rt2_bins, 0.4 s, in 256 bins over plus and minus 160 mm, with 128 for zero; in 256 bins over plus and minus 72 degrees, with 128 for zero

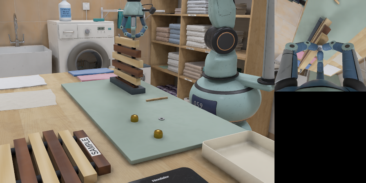R 328 -186 254, 0 0 -100, 99 -13 0, 15, tips 0 -16 132, 13 7 133, -13 8 132. Base. Camera 1039 795 363, -58 -77 -28, -80 60 1

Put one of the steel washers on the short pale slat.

0 128 128 122 128 128 128 255 128 128 128 129 128 128 128 128 128 128 128 128
